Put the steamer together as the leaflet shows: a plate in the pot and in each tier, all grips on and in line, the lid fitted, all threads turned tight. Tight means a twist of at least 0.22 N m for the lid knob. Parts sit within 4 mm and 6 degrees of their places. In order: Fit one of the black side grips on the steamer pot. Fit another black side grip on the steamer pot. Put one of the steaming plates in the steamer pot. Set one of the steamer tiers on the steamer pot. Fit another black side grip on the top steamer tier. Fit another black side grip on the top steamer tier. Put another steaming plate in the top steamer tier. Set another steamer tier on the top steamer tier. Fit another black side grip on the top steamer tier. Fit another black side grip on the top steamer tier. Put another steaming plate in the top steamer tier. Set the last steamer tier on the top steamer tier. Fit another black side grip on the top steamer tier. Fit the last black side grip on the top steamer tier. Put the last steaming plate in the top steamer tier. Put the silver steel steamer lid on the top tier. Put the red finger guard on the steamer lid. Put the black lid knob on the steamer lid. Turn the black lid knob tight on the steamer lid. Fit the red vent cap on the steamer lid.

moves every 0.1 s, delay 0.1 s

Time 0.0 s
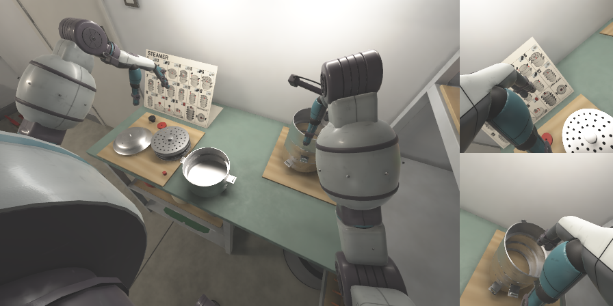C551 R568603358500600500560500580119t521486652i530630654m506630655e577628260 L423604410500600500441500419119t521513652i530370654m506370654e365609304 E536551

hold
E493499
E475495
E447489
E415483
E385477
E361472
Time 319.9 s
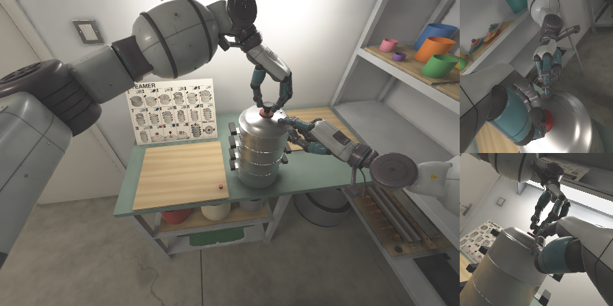C547 R553604360455568558459427554000t544596617i540636650m507550581e671545250 L529582381501600501412501548026t521465653i534419654m509418655e424548329 E492547

L502500500499530501500t499486496i499507498
hold
hold
hold
R502508501 L501500500500499501500t500490498i499504499m500504498
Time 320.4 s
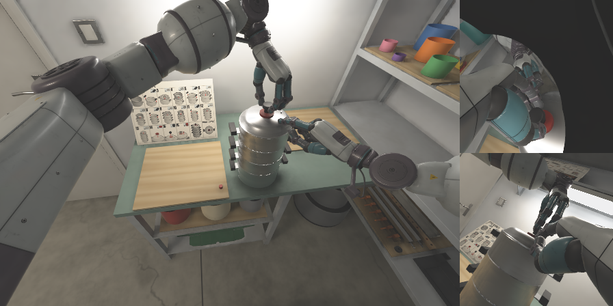C547 R553604360455568558459427554000t544596617i540636650m507550581e671546250 L530582381501600500428501570026t520466653i534420654m509419654e434547330 E492547

L501500500500498501500t500498500i500501500m500501500
L500500501500497501500t501500500i500499500m500499500
L500500501500492500500t501500500
Ri499482504 L500501501500475500500t501500500i500499500m500499500e470501495
L499501501500457500500t500501500i500499500m500499500
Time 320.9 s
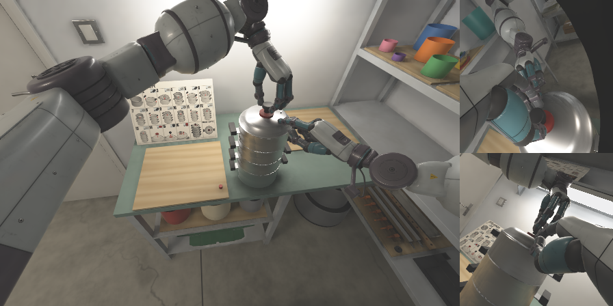C547 R552604360455568558459427554000t544596617i540636650m507550581e671546250 L530582381499600500418499557030t520469654i534418654m509417655e428547330 E492547

R501507500 L499500501500451500500t500502499i500496500m500497500e447492488
L499500500500453499500t500503499i500496500m500497500e451482487
Ri498482505 L501500500500456498500t500502500
L501501500500459498500i500499500e467476488
L501501500501461498500t501500500m500499500
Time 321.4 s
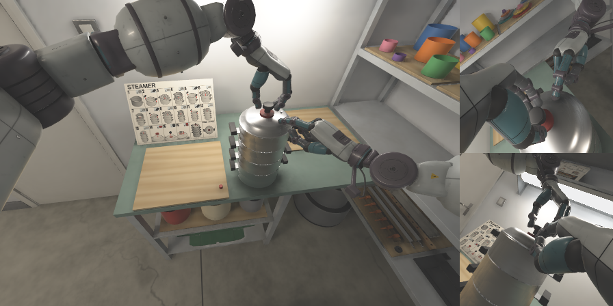C547 R553604360455569557459427555000t544596617i540636649m507550581e671545250 L530582381499600499402499479037t520471653i534414654m509414655e407538324 E492547

Ri499482505 L500499501501462499500
L500501500500463499500t501500500e492479495
L501500501500464500500e500500500
L501501501501463500500e506523504
L501502502501460501500e516543508
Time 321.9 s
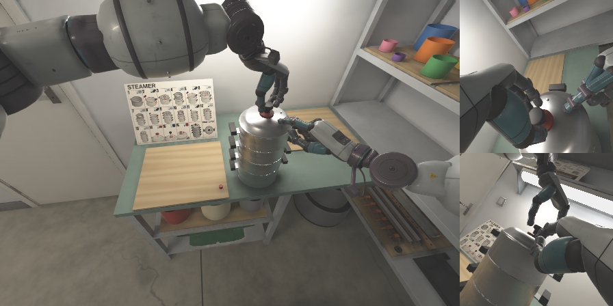C547 R553604361456569557458427555000t544596617i540636649m507550581e671546250 L530582381500600499435499424037t521471653i534414654m509413655e404534323 E492547

L501501502501453501500e529540511
L501501502500446501500t500498500i500501500m500503500
L502499502501441502500t500496500i500504500m500505500
Ri499483505 L502499502501447503500t500496500m500505500
L502501501501470503500t500496500i500504500m500505500
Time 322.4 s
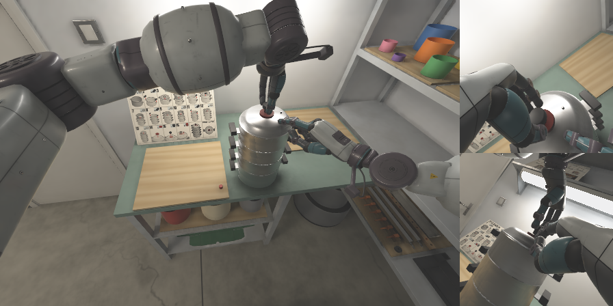C547 R553605361456569558458427555000t544596617i540636649m507550581e671546250 L530582382502600499520499402031t521468653i534417654m509417655e423544329 E492547

L500501502501498502500t500502500i500504500m500506499
Ri498482506 L499501501501527501500i500504500m500501499e476498495
L498501500500546500500i500504500
L499501499500553500500t500499500i500499500m501501500e457508488
Ri498483505 L500501500500553499500t500493499i499503499m500504499e460496487
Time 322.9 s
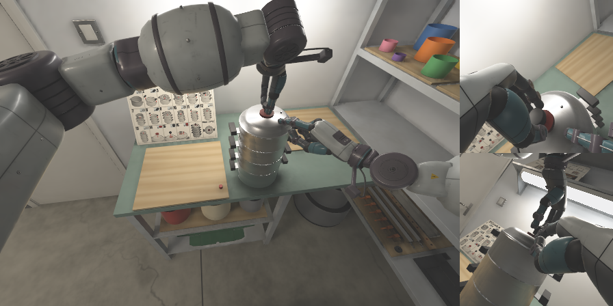C547 R553604360455569558459427555000t544596617i540636650m507550581e671545250 L530582381499600500467500406030t522469653i534419655m509419655e413544326 E492547

L501501500500549498500t501488498i499506498m500507498e467475488
Ri499484504 L500500500499543498500t501486497i499508498m500508497e475472490
L499500500499540498500e488485495
L499500500499539498500
L500500501499539498500
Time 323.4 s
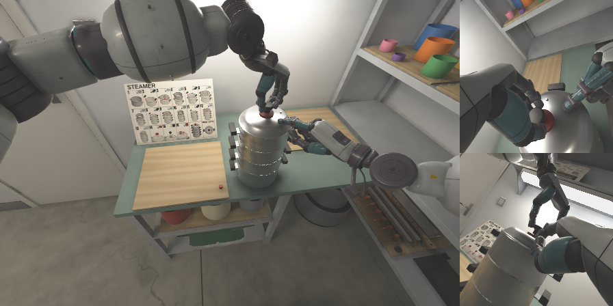C547 R553604360455569558458427554000t544596617i540636650m507550581e671545250 L530582381499600501411500454027t522467653i534420655m509420654e404537323 E492547

L500500501499539499500e512522505
L500500501499540499500
L500500501499542500500
L500500501499543500500e536513511
L500500501500547500500
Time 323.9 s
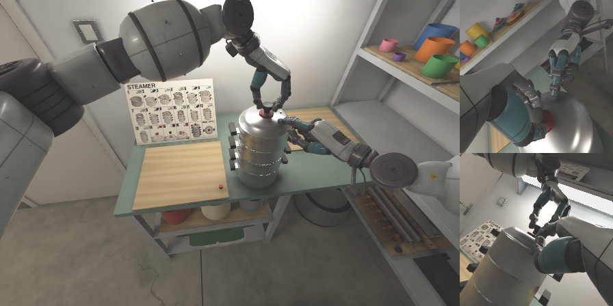C547 R553604360455569558458427554000t544596617i540636650m507550581e671545249 L530582381500600500402500518027t522467653i534420655m509420654e415547326 E492547

L500500501500552501500
L500500501500545501500e554495511
L501499501499525501500
L500499501500508502500
hold
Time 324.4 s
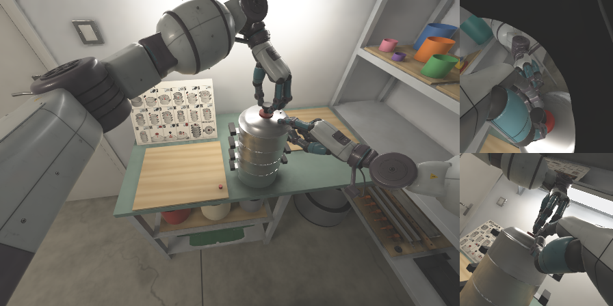C547 R552605360455569558458427554000t544596617i541636650m507550581e671546250 L530582381501600500428501570026t522467653i534420655m509420654e433547330 E492547

Ri497484505 L499500500500500501500
Lt500493499i499504499m500504499
L500500501500498500500t500499500i500501500m500501500
L500500501500497501500t500501500i500499500m500499500
L500501501500496500500i500499500
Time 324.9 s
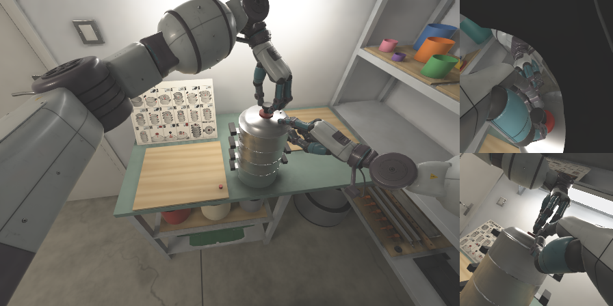C547 R553605360455569557458427554000t544596617i539637650m507550581e671546250 L530582381500600500426500568030t522469653i534419655m509419655e433547330 E492547

L500501501500487500500i500499500m500499500
Ri499483504 L500501501500467500500t500501500i500498500m500499500e461502493
L499501501500453500500t501503500i500496500m500496500
R501507501 L498500500500451499500t501503500e446488487
L499500500500454499500t500502500i500497500m500496500e453479487
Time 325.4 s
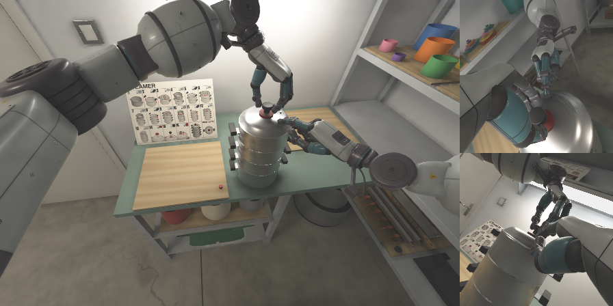C547 R553605361455569557458427554000t544596617i540636649m507550581e671546250 L530583381499600499402499518036t522472653i534415655m509415655e416546327 E492547

L501499500500457499500t499499500
Ri499483505 L502501500500460498500
L501500501501462499500i499500500e479473491
L500500501501463499500i499500500
Ri498483505 L500500500501463499500e494484496
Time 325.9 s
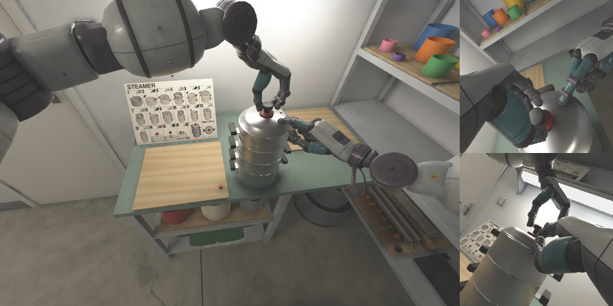C547 R553604360455569557458427554000t544596617i540636649m507550581e671545250 L530582381500600499414499450037t522471653i534414655m509413655e404532322 E492547

L501501500501463500500e501510501
L501501501501463500500e510531506
Ri499483505 L501503502501457501500e522547510
L501500502501450501500t500499500i500501500m500501500e534533512
L502500502501444501500t500496500i500505500m500504500
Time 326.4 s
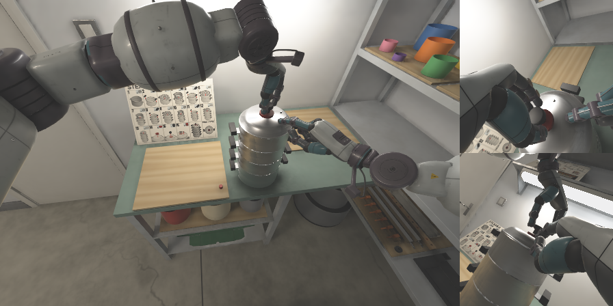C547 R553604360456569557458427555000t544596617i540636649m507550581e671545250 L530582381501600499470499405037t521471653i533414655m509413655e411545325 E492547

L503499502501441502500t500495500i500506500m500505500
L502500502501455502500t500495500i500506500m500505500e544489511
L502500502501480502500t500501500i500506500m500505500e521485505
L499501501501511502500t501497499i500502499m500502499
L498501500500537501500t501490498i500502499m500504498e467498492
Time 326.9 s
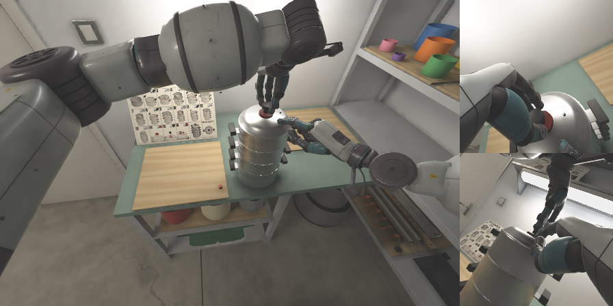C547 R552605360455569557458427554000t544596617i541636649m507550581e670546250 L530582382501600500522500402029t521469654i534421655m509418655e423542329 E492547

L498501500500550500500t501484496i499504498m500506497
Ri498482506 L499500500500553499500i499506498e458509487
L499500501500550499500t499485496i499507498m499507497
L499500501500546499500t499486497e473497491
Ri498484505 L499500502500543498500e480479493
